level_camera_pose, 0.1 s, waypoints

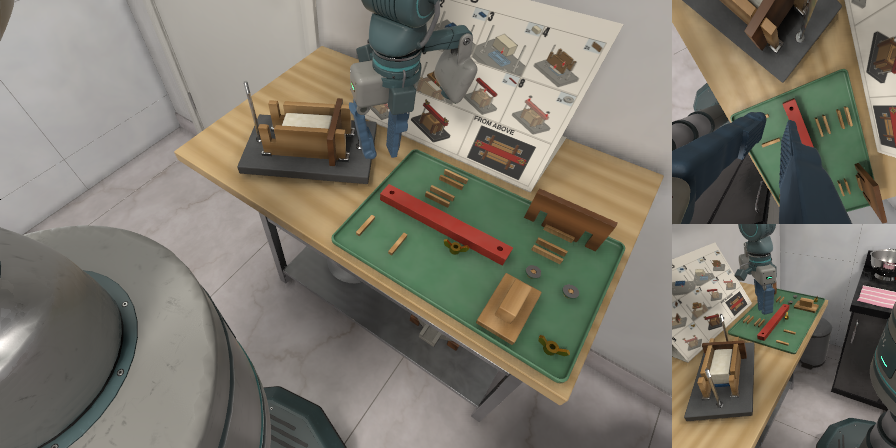R 64 462 505, -1 100 0, 98 1 22, 24. Camera 1412, -4 80 60, 100 5 0
R516616376499600500598501522024

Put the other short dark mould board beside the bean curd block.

R534616365500600500589500545024
